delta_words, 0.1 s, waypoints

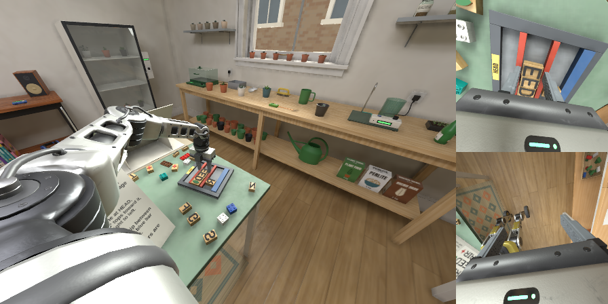R 439 135 -101, 0 100 0, 77 0 -64, 110. L -117 509 560, 0 100 0, 92 0 -39, 45. Base. Head 40 36. Camera 1376, 0 59 81, 100 0 0

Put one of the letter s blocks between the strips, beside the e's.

R near 1 L right 3 up 21 near 12 cw 1 B499500500 E499500
